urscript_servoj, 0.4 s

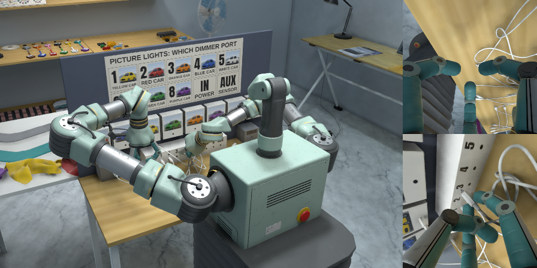R joints 97 24 -111 112 -164 81 96, 601 -54 81, 72 11 -69, -69 28 -67, 20, tips 0 28 102, 14 6 151, -9 3 148. L joints 116 43 -102 114 -106 106 41, 443 198 189, 3 0 -100, 99 11 3, 28, tips 0 22 133, 20 -11 132, -19 -11 133. Torso joints 281. Base. Camera -667 623 924, 76 -45 -47, -51 -86 0
servoj([1.6973, 0.4228, -1.9433, 1.9629, -2.8657, 1.4148, 1.6810]) # right
rq_move(220) # right
set_thumb([0.000, 0.028, 0.102]) # right
set_index([0.014, 0.006, 0.151]) # right
set_middle([-0.009, 0.003, 0.148]) # right
servoj([2.0303, 0.7511, -1.7869, 1.9863, -1.8443, 1.8435, 0.7216]) # left
rq_move(204) # left
set_thumb([0.000, 0.022, 0.133]) # left
set_index([0.020, -0.011, 0.132]) # left
set_middle([-0.019, -0.011, 0.133]) # left
set_torso([0.281])
set_base([0.000, 0.000, 0.0000])

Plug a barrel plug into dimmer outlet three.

rq_move(246) # right
set_index([0.006, 0.004, 0.148]) # right
set_middle([-0.001, 0.002, 0.144]) # right
servoj([2.0288, 0.7607, -1.7922, 1.9776, -1.8282, 1.8690, 0.7506]) # left
rq_move(205) # left
set_index([0.019, -0.011, 0.132]) # left
set_middle([-0.019, -0.010, 0.132]) # left
set_base([0.000, 0.000, 0.0001])
